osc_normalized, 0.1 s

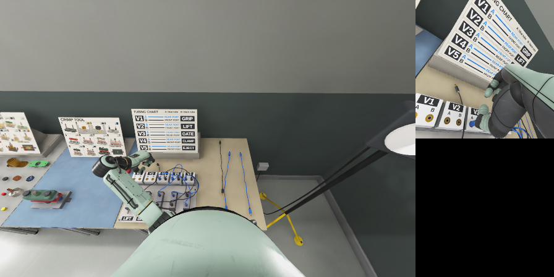R 524 350 182, 2 -14 -99, 93 -35 7, 9, tips 22 36 129, 23 77 131, 8 53 90, -13 48 80. Base. Head 0 49. Camera 108 0 903, 66 0 -75, 0 -100 0

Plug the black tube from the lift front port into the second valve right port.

[0.033, -0.014, 0.006, 0.027, 0.001, -0.034, 0.84, 0.000, 0.000, 0.000, 0.000, 0.000, 0.000, 0.000, 0.000, 0.000, 0.000, 0.000, 0.000, 0.000, 0.000, 0.000, 0.000, 0.000]
